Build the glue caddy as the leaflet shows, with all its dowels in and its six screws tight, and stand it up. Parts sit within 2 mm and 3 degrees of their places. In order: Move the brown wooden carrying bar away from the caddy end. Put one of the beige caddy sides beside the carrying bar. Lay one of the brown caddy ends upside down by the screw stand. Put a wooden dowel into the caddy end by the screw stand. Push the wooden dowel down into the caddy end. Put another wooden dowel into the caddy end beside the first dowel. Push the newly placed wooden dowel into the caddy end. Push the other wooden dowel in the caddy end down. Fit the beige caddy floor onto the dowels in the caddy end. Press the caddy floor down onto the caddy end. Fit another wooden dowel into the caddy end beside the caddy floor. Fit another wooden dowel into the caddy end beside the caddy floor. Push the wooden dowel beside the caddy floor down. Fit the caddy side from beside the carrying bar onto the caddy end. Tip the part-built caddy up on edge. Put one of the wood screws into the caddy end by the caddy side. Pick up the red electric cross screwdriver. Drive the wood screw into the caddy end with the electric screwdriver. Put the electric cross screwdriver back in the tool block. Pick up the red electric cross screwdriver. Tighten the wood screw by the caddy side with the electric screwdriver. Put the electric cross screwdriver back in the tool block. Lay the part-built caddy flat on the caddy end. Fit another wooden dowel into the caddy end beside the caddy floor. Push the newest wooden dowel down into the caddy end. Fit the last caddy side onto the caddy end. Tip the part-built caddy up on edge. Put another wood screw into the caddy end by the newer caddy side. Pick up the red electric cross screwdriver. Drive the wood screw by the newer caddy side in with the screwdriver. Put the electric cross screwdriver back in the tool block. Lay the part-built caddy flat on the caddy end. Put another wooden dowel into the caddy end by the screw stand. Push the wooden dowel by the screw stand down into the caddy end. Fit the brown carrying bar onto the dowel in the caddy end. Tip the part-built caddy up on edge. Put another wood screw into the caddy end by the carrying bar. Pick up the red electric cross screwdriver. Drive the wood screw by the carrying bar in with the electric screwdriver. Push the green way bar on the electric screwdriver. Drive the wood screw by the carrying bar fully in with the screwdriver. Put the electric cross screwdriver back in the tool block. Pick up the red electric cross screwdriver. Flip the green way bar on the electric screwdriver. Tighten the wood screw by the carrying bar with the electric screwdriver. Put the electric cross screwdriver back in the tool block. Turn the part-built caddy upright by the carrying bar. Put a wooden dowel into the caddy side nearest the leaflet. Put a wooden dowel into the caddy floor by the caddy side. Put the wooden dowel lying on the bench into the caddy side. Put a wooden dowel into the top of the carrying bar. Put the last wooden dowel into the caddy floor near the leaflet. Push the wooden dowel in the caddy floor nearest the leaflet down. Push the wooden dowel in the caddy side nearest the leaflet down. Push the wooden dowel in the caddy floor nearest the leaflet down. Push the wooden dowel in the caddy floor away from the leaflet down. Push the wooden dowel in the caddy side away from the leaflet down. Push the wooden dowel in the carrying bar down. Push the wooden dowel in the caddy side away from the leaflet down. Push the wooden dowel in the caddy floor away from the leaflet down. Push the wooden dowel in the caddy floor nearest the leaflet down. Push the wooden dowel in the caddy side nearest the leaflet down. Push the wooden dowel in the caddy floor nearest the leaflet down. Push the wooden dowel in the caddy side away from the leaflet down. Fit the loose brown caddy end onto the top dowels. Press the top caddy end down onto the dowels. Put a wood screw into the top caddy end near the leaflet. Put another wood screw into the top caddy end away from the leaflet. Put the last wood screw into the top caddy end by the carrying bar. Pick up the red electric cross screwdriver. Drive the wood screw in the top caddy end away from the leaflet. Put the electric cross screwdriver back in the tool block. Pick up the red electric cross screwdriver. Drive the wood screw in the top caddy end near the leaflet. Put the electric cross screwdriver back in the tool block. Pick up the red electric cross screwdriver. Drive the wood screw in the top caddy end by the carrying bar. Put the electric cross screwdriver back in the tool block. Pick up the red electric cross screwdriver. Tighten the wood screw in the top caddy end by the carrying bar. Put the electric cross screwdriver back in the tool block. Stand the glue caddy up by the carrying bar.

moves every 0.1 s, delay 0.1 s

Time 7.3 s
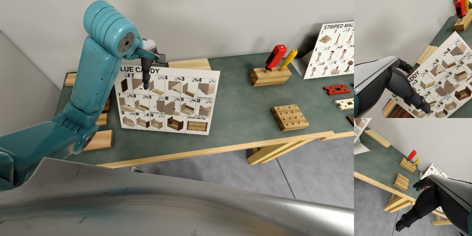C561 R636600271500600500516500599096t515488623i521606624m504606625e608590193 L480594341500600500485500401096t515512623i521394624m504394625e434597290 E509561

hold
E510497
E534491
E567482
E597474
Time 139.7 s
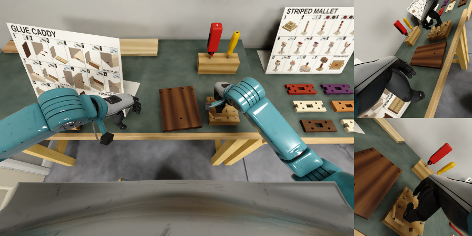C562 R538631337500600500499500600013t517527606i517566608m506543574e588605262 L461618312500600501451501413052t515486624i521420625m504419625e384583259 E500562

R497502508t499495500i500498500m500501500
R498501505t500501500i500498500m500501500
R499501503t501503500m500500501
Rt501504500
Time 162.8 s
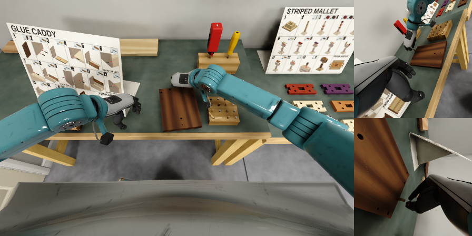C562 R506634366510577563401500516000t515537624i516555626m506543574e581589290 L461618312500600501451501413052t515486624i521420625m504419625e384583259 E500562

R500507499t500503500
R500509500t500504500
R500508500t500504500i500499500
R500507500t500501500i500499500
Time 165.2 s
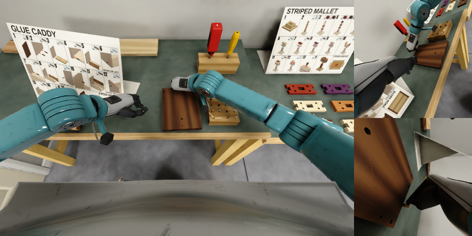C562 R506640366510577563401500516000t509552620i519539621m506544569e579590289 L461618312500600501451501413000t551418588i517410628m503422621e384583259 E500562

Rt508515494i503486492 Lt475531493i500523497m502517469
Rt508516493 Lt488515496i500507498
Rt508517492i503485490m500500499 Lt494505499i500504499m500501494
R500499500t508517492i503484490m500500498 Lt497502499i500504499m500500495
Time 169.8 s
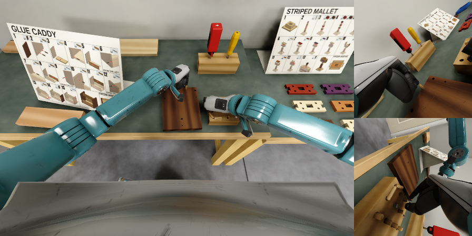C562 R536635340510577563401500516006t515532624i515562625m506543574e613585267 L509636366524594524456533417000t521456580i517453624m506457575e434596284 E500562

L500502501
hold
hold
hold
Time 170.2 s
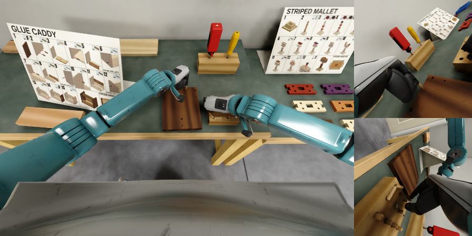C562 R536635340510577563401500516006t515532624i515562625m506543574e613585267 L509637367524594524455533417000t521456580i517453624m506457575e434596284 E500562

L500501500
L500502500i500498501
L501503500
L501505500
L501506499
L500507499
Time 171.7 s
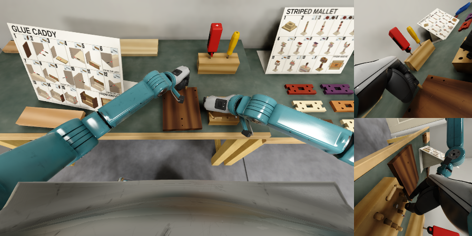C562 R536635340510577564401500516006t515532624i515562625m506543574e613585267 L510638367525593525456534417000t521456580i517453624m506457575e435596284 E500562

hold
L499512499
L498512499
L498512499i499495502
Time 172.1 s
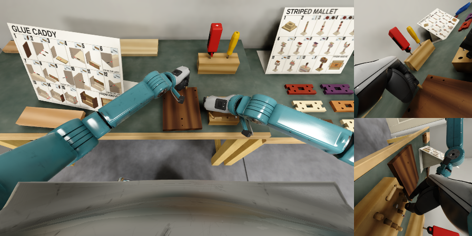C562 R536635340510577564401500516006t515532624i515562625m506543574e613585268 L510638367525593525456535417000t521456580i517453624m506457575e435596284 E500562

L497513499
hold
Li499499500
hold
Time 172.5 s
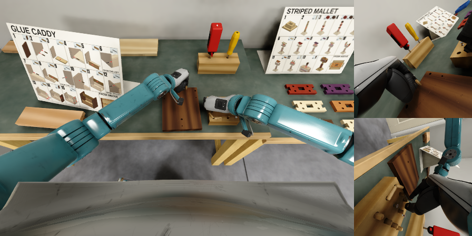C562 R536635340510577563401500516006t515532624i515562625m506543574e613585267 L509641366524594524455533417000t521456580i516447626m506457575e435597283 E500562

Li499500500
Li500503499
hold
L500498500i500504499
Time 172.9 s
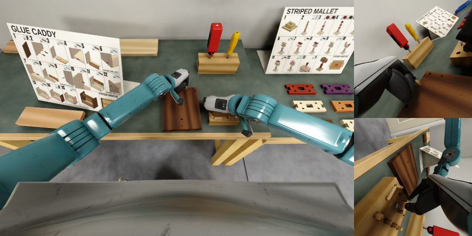C562 R536635340510577563401500516006t515532624i515562625m506543574e613585267 L509641366524594524456533417000t521456580i516447626m506457575e435597283 E500562

L500496501i500504499
L500494501i500505499
L501493501i501505498
L500493500i501506498
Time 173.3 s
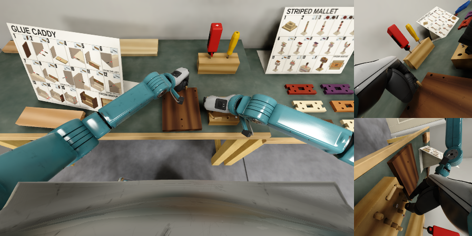C562 R536635340510577563401500516006t515532624i515562625m506543574e613585267 L509639367524594524456533417000t521456580i517450625m506457575e435596284 E500562

L500493499i501505498
L500493499i501506498
L500493499
L499493498i500501500
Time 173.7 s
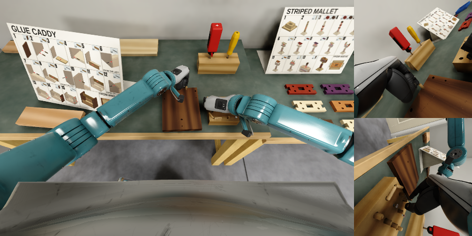C562 R536635340510577563401500516006t515532624i515562625m506543574e613585267 L509636366524594524455533417000t521456580i518455623m506457575e434596284 E500562

L499495498i499497501
L500496499i499496501
hold
L500499500i500498501
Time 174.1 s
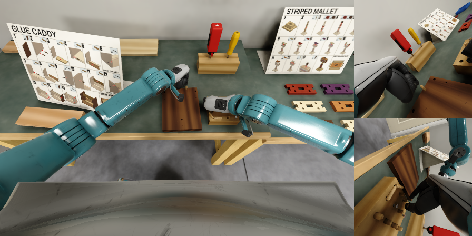C562 R536635340510577563401500516006t515532624i515562625m506543574e613585267 L509634366524594524456533417000t521456580i518455624m506457575e433596284 E500562

hold
hold
hold
L493498497500499500500
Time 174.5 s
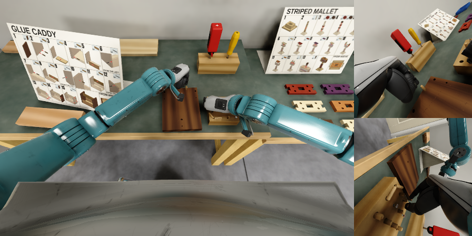C562 R536635340510577563401500516006t515532624i515562625m506543574e613585267 L509634366524594524456533417000t521456580i518453624m506457575e433596284 E500562

R500501500 L484496494500498500500
R500503500 L474495490500497500500
R500504500 L468495488500496500500
R500504500 L466493487500496500500e469502486
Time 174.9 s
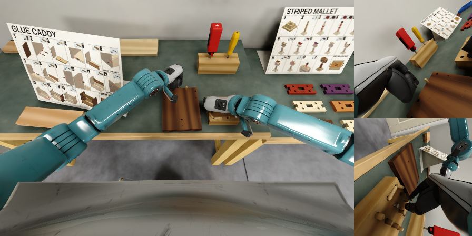C562 R536636340510577563401500516006t515532624i515562625m506543574e613585267 L501632363523594525458533415000t521456580i518453624m506457575e428597281 E500562

R500503500 L466492486500496500500e468500485
R500503501 L465493486500495500500
R500504501 L464494486500495500500
R501504500 L465494485500496500500
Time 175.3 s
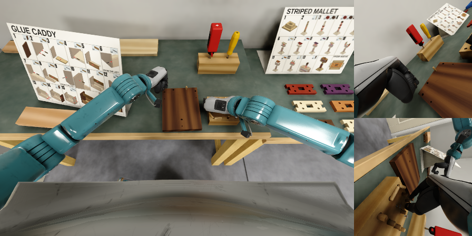C562 R536637340510577563401500516006t515532624i515562625m506543574e612586267 L484629356521594528465534412000t521456580i518453624m506457575e412598271 E500562

R501503499 L468495485499496500500
R501502499 L472496487499497501500
R501503499t501499500 L478497490500497501500
R500503500 L484498494500498500500
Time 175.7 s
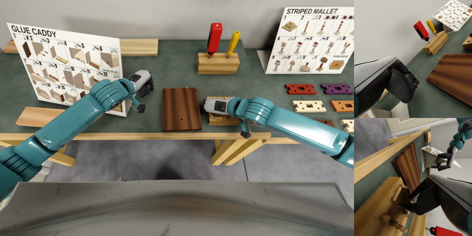C562 R536638340510577564401500516006t514532624i515562625m506543574e612586267 L472627350520594528469533411000t521456580i518453624m506457575e404597266 E500562

L490499497500499500500
Rt503499501 L494500499
Rt504499501
hold
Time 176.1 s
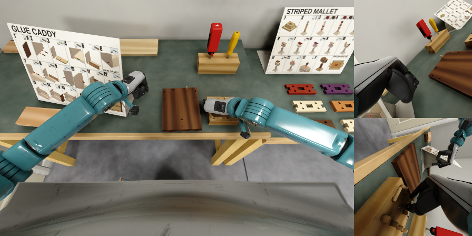C562 R536638340510576564401500516006t513531624i515562625m506543574e612586267 L468627349519594529470533410000t521456580i518453624m506457575e400596263 E500562

hold
Rt505498500
hold
hold
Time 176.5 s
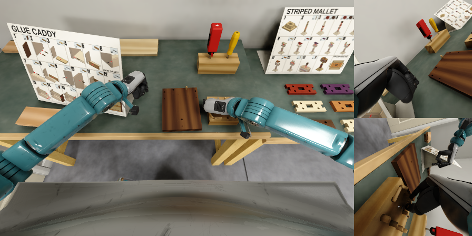C562 R536638340510576564401500516006t514531624i515562625m506543574e612586267 L468627349519594528470533410000t521456580i518453624m506457575e400596263 E500562

Rt506499501
hold
R501503500
hold
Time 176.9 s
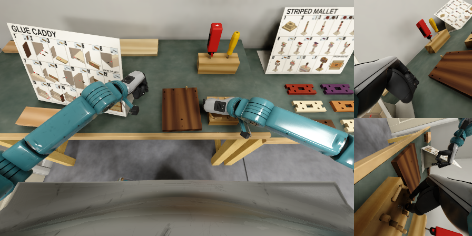C562 R536638340510576564401500516006t514531624i515562625m506543574e612586267 L468627349519594529470533410000t521456580i518453624m506457575e400596263 E500562

hold
Rt506498500
hold
Rt507498501
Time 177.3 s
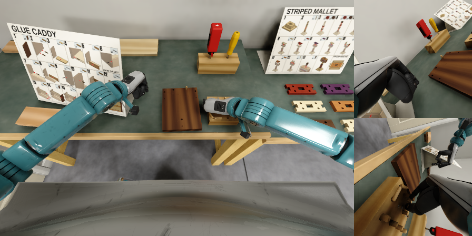C562 R536638340510576564401500516006t514531624i515562625m506543574e612586267 L468627349519594529470533410000t521456580i518453624m506457575e400596263 E500562

hold
hold
hold
hold
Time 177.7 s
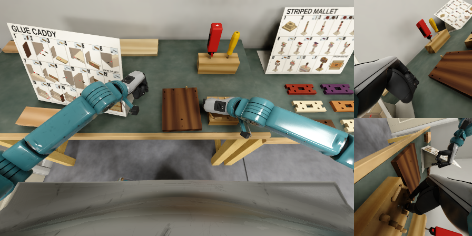C562 R536638340510576564401500516006t515531625i515562625m506543574e612586267 L468627349519594529470533410000t521456580i518453624m506457575e400596263 E500562

hold
hold
Rt507498500
hold
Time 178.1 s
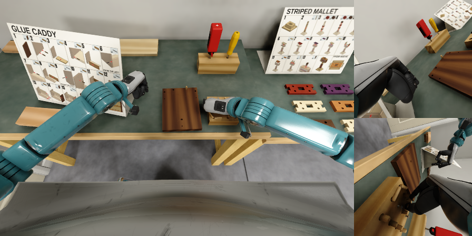C562 R536638340510576564401500516006t515531625i515562625m506543574e612586267 L468627349519594529470533410000t521456580i518453624m506457575e400596263 E500562

hold
hold
Rt504501500i500499500
Rt501504500i500497500
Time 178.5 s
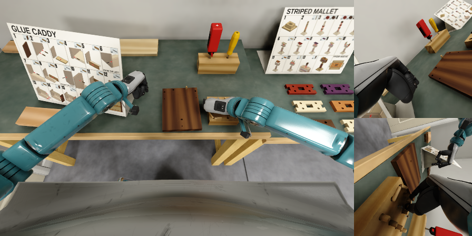C562 R536638340510576564401500516006t515531624i515562625m506543574e612586267 L468627349519594529470533410000t521456580i518453624m506457575e400596263 E500562

hold
Rt501504500i500501500
Rt502505500
Rt502505500
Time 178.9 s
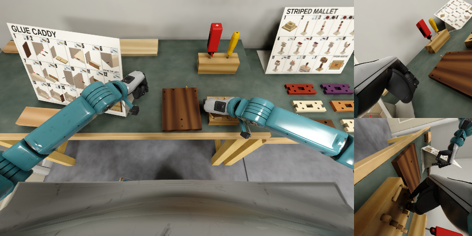C562 R536638340510576564401500516004t513533624i515562625m506543574e612586267 L468627349519594529470533410000t521456580i518453624m506457575e400596263 E500562

Rt502505500
Rt503506500
Rt503506500i500501500
Rt503507499
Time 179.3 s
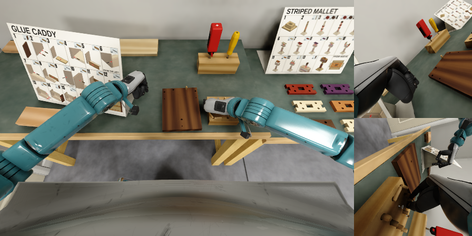C562 R536638340510576564401500516001t512537625i515562625m506543574e612586267 L468627349519594529470533410000t521456580i518453624m506457575e400596263 E500562

Rt503504499i500498500
Rt504507498i501494499m500500498 L500500500
R500500500m500500497
R500498500m500500497
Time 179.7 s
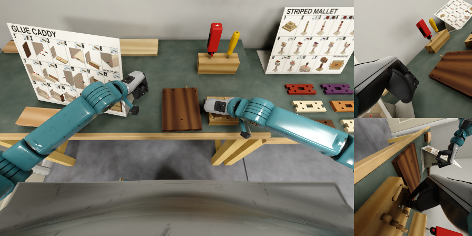C562 R536638340510576564401500516000t513539624i516562625m506543572e612586267 L468626349519594529470533410000t521456580i518453624m506457575e400596263 E500562

R500496500t503508498i501493498m500500497
R500493500t501505499i500495499m500500497
R500491500t501504498i500497499m500500497
R500491501t501503499
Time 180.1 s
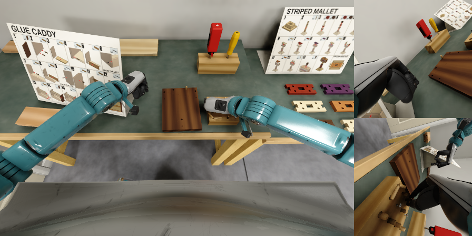C562 R536636340510577564401500516000t515541624i516560625m506544569e613585267 L468626349519594529470533410000t521456580i518453624m506457575e400596262 E500562

R500490500
R500491500
R500494500t500503499
R500498500
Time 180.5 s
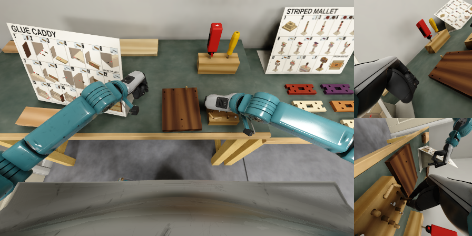C562 R536632340510577564401500516000t515541624i516560625m506544568e614583268 L468626349519594529470533410000t521456580i518453624m506457575e400596263 E500562

hold
hold
hold
hold
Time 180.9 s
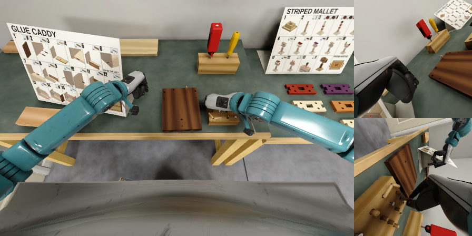C562 R536632340510577564401500516000t515541624i516560625m506544568e614583268 L468626349519594528470533410000t521456580i518453624m506457575e400596263 E500562

hold
hold
hold
hold
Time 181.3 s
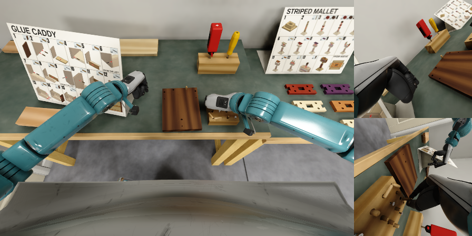C562 R536632340510577563401500516000t515541624i516560625m506544568e614583268 L468626349519594528470533410000t521456580i518453624m506457575e400596263 E500562

R495496502
R489493506
R482494511
R477497515
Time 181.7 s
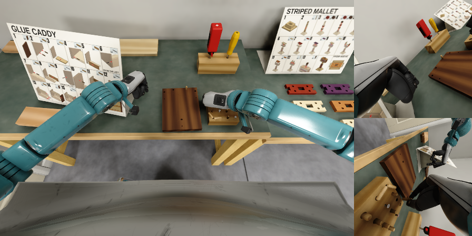C562 R533630342510577563401500516000t515541624i516560625m506544568e612584269 L468626349519594528470533410000t521456580i518453624m506457575e400596263 E500562

R474498517
R472499517
R472500516
R473500516
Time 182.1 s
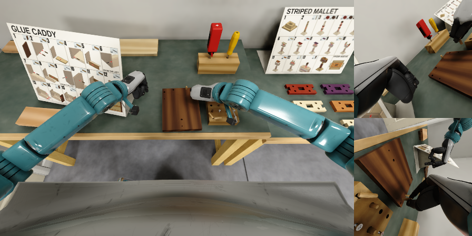C562 R520630350510577563401500516000t515541624i516560625m506544568e600589279 L468626349519594528470533410000t521456580i518453624m506457575e400596263 E500562

R474500516
R474500516
R474499516
R474499515
